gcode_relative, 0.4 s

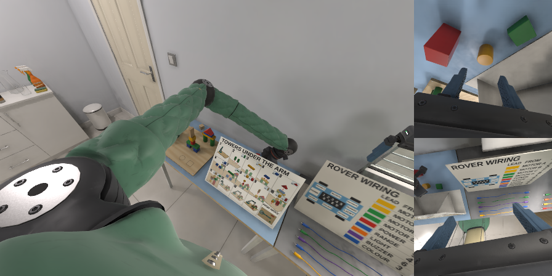R 644 -304 1156, 0 0 -100, 0 -100 0, 110. L 713 59 803, -19 46 -86, -92 -38 0, 61. Base. Head 33 44. Camera 134 39 1512, 60 40 -70, 55 -84 -1

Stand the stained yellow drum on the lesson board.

T1 G91 G1 X-0.4 Y1.2 Z0.5
T2 G91 G1 X-0.3 Y-0.4 Z-8.7
